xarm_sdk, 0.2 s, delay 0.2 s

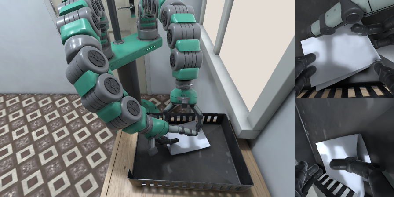R 786 -337 839, 35 56 -75, -61 -48 -63, 67, tips 0 -75 146, 12 -13 126, -12 31 146. L 771 -280 856, 26 -28 -93, -81 -59 -5, 98, tips 0 58 145, 12 -57 147, -12 -57 147. Camera 963 -591 1326, -57 46 -68, 68 73 -7
right.set_servo_cartesian([785.9, -336.6, 839.4, -139.9, 10.0, -43.6])
right.set_gripper_position(449)
right.move_thumb(0.0, -74.7, 145.8)
right.move_index(11.5, -13.0, 126.5)
right.move_middle(-11.5, 31.0, 146.5)
left.set_servo_cartesian([770.8, -280.2, 855.8, -177.1, -22.0, -55.0])
left.set_gripper_position(664)
left.move_thumb(0.0, 58.5, 145.0)
left.move_index(11.5, -56.8, 146.9)
left.move_middle(-11.5, -57.4, 146.7)

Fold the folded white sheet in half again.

right.set_servo_cartesian([786.0, -336.6, 839.5, -139.9, 10.0, -43.6])
right.set_gripper_position(451)
right.move_thumb(0.0, -75.5, 145.8)
right.move_index(11.5, -12.9, 126.5)
right.move_middle(-11.5, 30.7, 146.6)
left.set_servo_cartesian([773.7, -283.5, 871.5, -176.6, -22.2, -53.4])
left.set_gripper_position(666)
left.move_index(11.5, -57.1, 146.9)
left.move_middle(-11.5, -57.8, 146.6)
